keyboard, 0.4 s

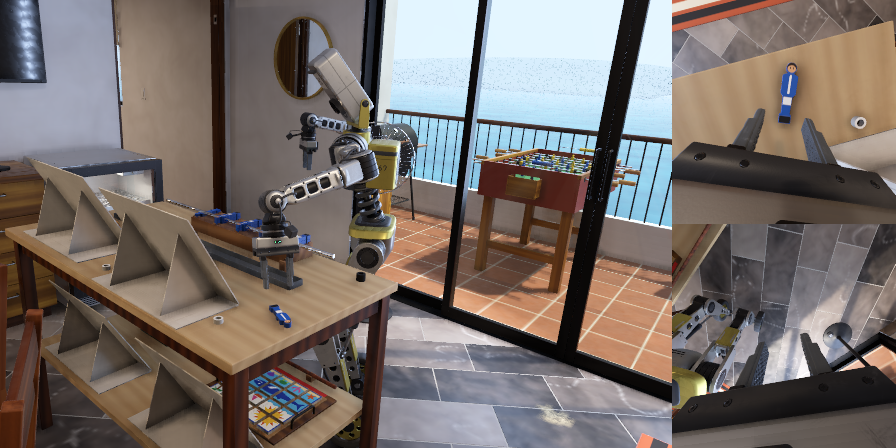R -109 422 2315, 0 100 0, -35 0 94, 46. L -121 529 1223, 11 96 -25, -92 1 -38, 52. Base. Camera 610, 1 29 96, 100 -5 0

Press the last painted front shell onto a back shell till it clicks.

L> d10 f1 s33 q4
